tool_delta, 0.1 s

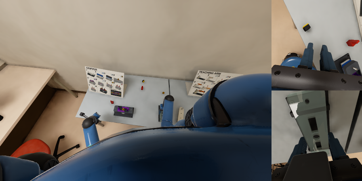R 276 918 258, -3 96 -26, 99 0 -13, 55. L -354 822 202, -20 88 42, 66 -20 73, 21. Base. Head -16 60. Camera 948, 0 87 50, 100 0 0

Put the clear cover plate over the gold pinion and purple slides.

R500500500500500500489 L500500500500500500500 B500500500
